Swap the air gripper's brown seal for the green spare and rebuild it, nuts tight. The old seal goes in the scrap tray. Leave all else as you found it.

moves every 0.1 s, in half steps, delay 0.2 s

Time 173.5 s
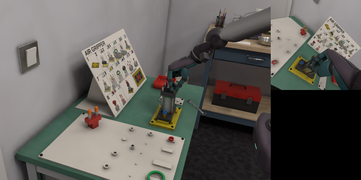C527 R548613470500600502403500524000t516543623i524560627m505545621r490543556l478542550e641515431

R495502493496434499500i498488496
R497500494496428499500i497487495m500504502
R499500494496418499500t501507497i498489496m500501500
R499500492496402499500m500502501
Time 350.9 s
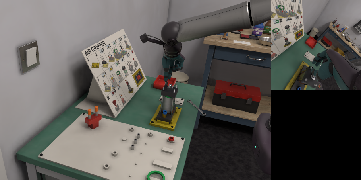C527 R540608483500600501549499587014t515532624i524561626m506561625r490540566l479539560e599527418

R502522498498574500500
Rt500503501i500494500m500496501
hold
R504502501498506500500t500504500i500493499m500495500
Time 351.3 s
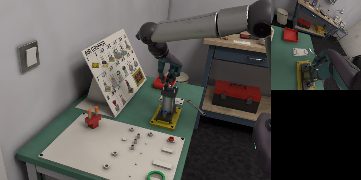C527 R539612482500600501588499547014t515532624i524561626m506561625r490540566l479539560e586535419

Rt500506500m500494500
Ri500499500m500494500
Rt500501500i499498500m500499500
Rt500504498i499495499m500499498r500500499l500500499
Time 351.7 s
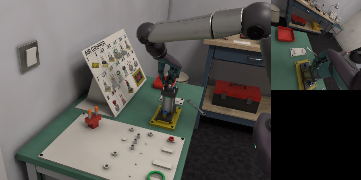C527 R540612482500600501590499543004t515537625i524556626m506555626r490540566l479539560e586536420

Rt500507496i498493497m500498497r500500497l500500497
R502500502500492500500t500507497l501500497
R502500502500454500500t500508498i499493498m500496499r500500497
R504498501500408500500t501508498r500500497l501501497
